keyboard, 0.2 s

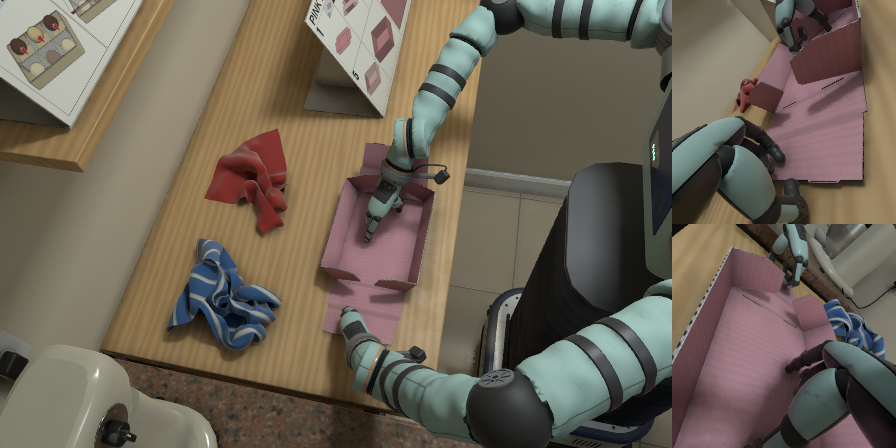R 1 1028 590, -1 100 -1, -70 -1 -71, 58, tips 13 -9 102, 13 85 104, 5 37 62. L -59 1039 363, -7 99 14, 43 15 -89, 11, tips 14 -23 90, 14 -56 91, 5 -37 62. Base. Camera 1038, -8 86 50, 100 9 0

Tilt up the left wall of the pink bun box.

R> x15 L> d1 f1 w5
